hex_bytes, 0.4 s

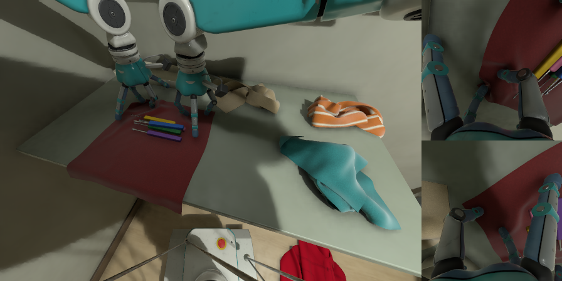R -41 272 317, 0 100 0, -100 0 -4, 42, tips 0 -28 123, 95 0 110, 0 28 123, -96 0 108. L -200 273 363, 0 100 0, 84 0 -55, 28, tips 0 22 121, 93 0 111, 0 -19 120, -94 0 110. Base. Head 0 52. Camera 1054, 0 79 61, 100 0 0

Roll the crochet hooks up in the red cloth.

800800800800800800CB780087E7D97CD80081B8007677C984480082C800800800800800800AD680080080080080080080080E8028008007F4800800800800800
